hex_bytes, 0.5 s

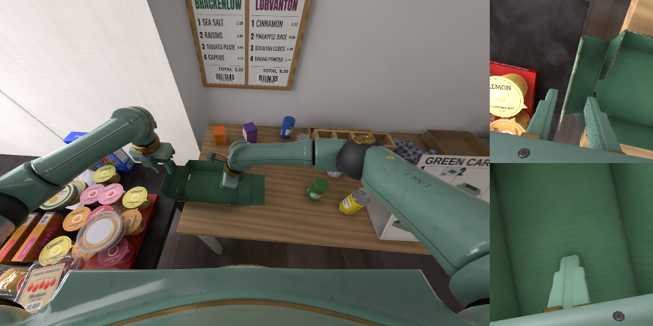R -85 573 307, -37 93 2, 6 0 100, 0. L -284 480 317, -4 100 -1, 100 4 -6, 33. Base. Head 0 54. Camera 589, 0 81 58, 100 0 0

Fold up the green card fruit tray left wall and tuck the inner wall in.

800800800800800800FFD80D60C8FD3ED80180CABB800800800800800
